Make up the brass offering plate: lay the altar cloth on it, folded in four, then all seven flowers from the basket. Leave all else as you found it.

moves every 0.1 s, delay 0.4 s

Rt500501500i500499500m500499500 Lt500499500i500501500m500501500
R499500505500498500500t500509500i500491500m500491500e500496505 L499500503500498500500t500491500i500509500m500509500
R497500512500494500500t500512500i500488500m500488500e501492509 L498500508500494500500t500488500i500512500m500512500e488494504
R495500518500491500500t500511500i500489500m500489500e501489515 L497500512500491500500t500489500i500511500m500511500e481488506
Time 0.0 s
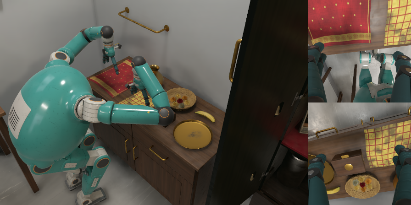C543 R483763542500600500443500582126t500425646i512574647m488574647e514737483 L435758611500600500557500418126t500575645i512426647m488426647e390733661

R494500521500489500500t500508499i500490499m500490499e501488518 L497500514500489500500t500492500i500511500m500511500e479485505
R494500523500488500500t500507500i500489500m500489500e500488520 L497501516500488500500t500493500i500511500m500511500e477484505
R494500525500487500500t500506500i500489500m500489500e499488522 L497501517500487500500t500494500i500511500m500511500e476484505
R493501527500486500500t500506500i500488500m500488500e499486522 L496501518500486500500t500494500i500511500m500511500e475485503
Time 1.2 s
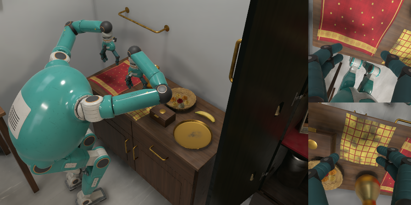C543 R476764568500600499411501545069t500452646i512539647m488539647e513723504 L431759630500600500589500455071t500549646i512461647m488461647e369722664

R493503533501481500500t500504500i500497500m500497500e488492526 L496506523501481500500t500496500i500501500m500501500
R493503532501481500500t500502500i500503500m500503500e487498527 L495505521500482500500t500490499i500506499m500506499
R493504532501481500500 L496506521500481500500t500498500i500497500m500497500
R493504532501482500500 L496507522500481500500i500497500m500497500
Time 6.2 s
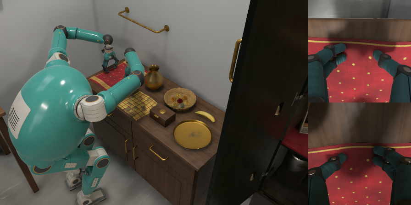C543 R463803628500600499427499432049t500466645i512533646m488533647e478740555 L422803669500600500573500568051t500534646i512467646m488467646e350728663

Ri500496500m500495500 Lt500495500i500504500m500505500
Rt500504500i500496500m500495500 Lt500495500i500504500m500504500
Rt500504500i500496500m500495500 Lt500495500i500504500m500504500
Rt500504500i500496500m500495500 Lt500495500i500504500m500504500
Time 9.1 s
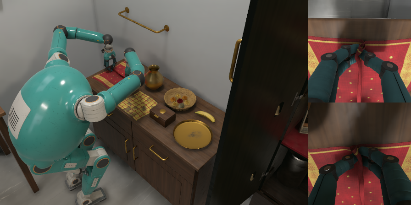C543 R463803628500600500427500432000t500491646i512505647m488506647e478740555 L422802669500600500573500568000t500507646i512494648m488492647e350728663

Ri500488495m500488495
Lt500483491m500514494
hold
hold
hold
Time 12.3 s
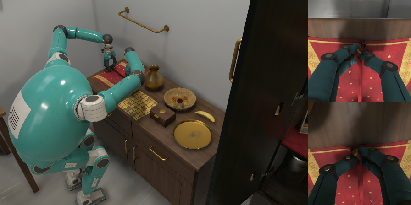C543 R463802628501600500427501432000t500493645i512505646m488504646e479739555 L422801669501600500573499568000t500505646i512494647m488494647e349727663

R501482501502500498500 L501483502502500498500
R501481501502500498500 L501482502502500498500
R502481501502500497500 L501481502502500497500
R503480502503500497500 L502481502503500496500
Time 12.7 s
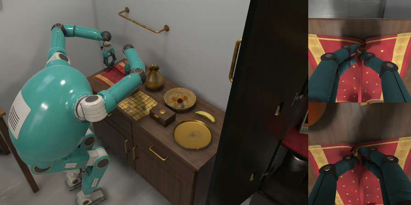C543 R463796628503600502427504432000t500493645i512505646m488504646e480736554 L422796669503600503573496568000t500505646i512494647m488494647e347724662

R503479503504500496500 L503479503504500496500
R504478504504500495500 L505478504505500495500
R506478505505500494500 L506478505505500495500
R507479506505500494500 L506479506505500495500
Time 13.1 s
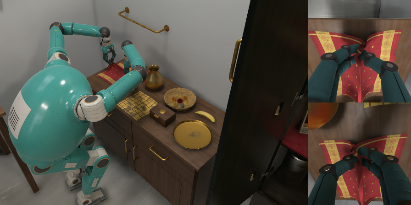C543 R464787629507600506427509432000t500493645i512505646m488504646e481730554 L423787670507600506573491568000t500505646i512494647m488494647e345721661

R507482506505500495500 L507482506505500495500
R507484506504500495500 L508484507504500494500
R508487507504500495500e499489499 L508486508504500495500
R509489508504500495500 L508489509504500495500
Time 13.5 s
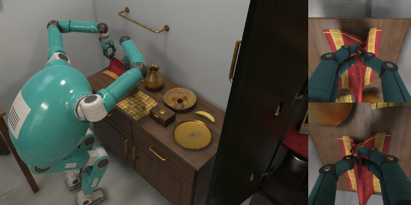C543 R466778631514598513429519433000t500493645i512505646m488504646e482725553 L425778672514598513572481567000t500505646i512494647m488494647e343717660

R510491508504500496500 L510491509504500496500
R511492509504500496500 L510492509504500496500
R511494509503501496500 L510494509503500496500
R510495509503500497500 L510495510503500497500
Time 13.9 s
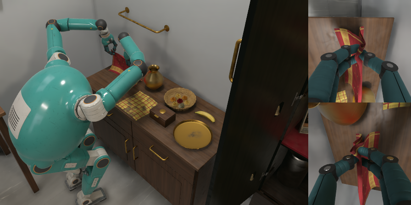C543 R469771634521596519430529434000t500493645i512505646m488504646e482720552 L429770675521596519570471565000t500505646i512494647m488494647e342716659

R510496509503500497500 L510496509503500497500
R510497508503500497500 L509497508503500497500
R507498506 L507498507
R506499505501500498500 L506499505501500498500
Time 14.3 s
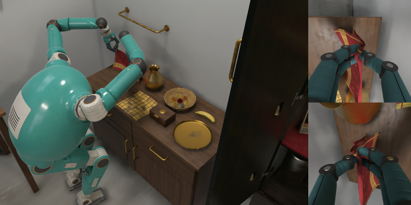C543 R474767638527593524432536436000t500493645i512505646m488504646e481718553 L433767679527593524568464564000t500505646i512494647m488494647e343716659

R504499503501500499500
L500500502
hold
L500500500
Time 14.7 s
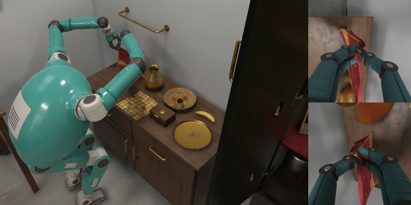C543 R477766642530591528433541438000t500493645i512505646m488504646e480718553 L437765683530591528567459562000t500505646i512494647m488494647e345718660

L500500500
hold
hold
hold
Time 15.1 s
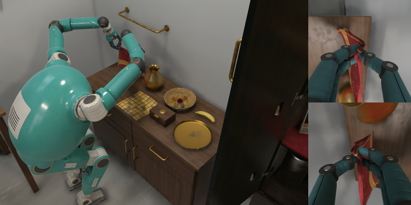C543 R478765642531591529434542438000t500493645i512505646m488504646e480718554 L438765684531591528566458562000t500505646i512494647m488494647e345718660

hold
R500500500
hold
hold
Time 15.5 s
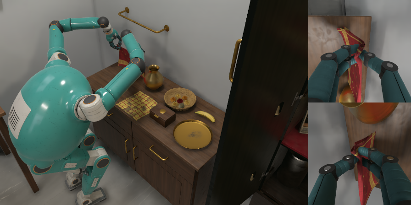C543 R478765642531591529434542438000t500493645i512505646m488504646e480718554 L438765684531591528566458562000t500505646i512494647m488494647e345718661

hold
hold
hold
hold
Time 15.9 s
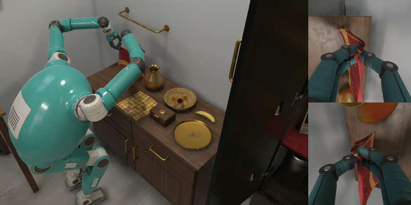C543 R478765642531591529434542438000t500493645i512505646m488504646e480718554 L438765684531591528566458562000t500505646i512494647m488494647e345718661

hold
R498501498 L497501498
R495502496 L495502496
R494503494 L494503494
R493504493 L493503493
R492504493 L492504493
R492504493 L491505492
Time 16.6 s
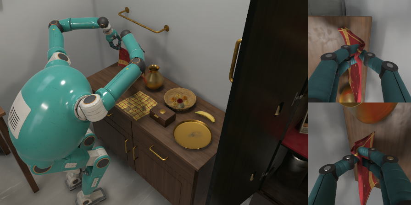C543 R478766642531591529434542438000t500493645i512505646m488504646e480718553 L437765683531591528566458562000t500505646i512494647m488494647e345718660

R492505492 L491505492
R491506491 L491505492
R490506491e504498496 L491506492
R491507491 L490507491
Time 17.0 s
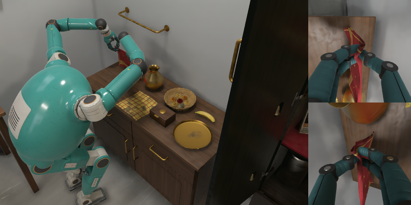C543 R474767639531591529434542438000t500493645i512505646m488504646e482719552 L434767680531591528566458562000t500505646i512494647m488494647e342716659

R491507491 L490507491
R490508491 L490508491
R490509491 L490509491
R490510491 L489509492
